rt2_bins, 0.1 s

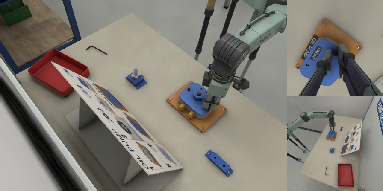R 734 371 77, 0 0 -100, 81 59 0, 13. Base. Camera 1191 578 766, -36 -45 -82, -78 63 -1

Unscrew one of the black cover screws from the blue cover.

0 128 128 128 128 128 83 227 128 128 128
